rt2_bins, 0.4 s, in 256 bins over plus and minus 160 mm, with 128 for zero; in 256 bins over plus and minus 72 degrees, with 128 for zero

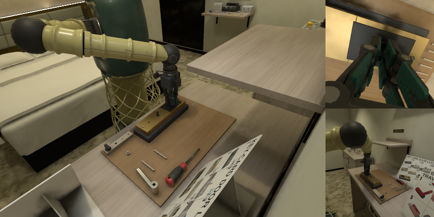R 626 47 97, -5 -2 -100, -41 91 0, 10. Base. Camera 1304 -265 620, -74 29 -61, 42 90 -9

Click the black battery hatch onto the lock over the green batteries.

0 128 128 128 128 128 128 192 128 128 128
